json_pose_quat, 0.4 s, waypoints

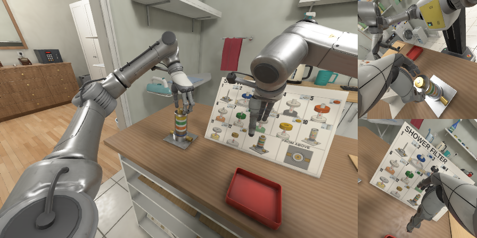R 607 87 1044, 0 0 -100, 100 0 0, 104, tips 9 -10 133, 25 112 135, 7 113 135, -11 113 131. L 579 364 1042, 0 0 -100, 34 94 0, 56, tips 13 -15 134, 26 -87 135, 6 -87 135, -11 -44 71. Head 35 28. Camera 130 55 1282, 72 51 -47, 58 -81 0
{"right": {"position": [0.607, 0.087, 1.044], "rotation": [0.000, -0.707, -0.707, 0.001], "gripper": 0.104, "thumb": [0.009, -0.010, 0.133], "index": [0.025, 0.112, 0.135], "middle": [0.007, 0.113, 0.135], "ring": [-0.011, 0.113, 0.131]}, "left": {"position": [0.579, 0.364, 1.042], "rotation": [0.000, 0.173, 0.985, 0.001], "gripper": 0.056, "thumb": [0.013, -0.015, 0.134], "index": [0.026, -0.087, 0.135], "middle": [0.006, -0.087, 0.135], "ring": [-0.011, -0.044, 0.071]}, "head": [0.619, 0.489]}

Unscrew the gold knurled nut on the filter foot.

{"right": {"position": [0.608, 0.087, 1.044]}, "left": {"rotation": [0.001, 0.172, 0.985, 0.002], "gripper": 0.046, "thumb": [0.014, -0.019, 0.134], "index": [0.026, -0.082, 0.135], "middle": [0.006, -0.082, 0.135], "ring": [-0.011, -0.043, 0.071]}}
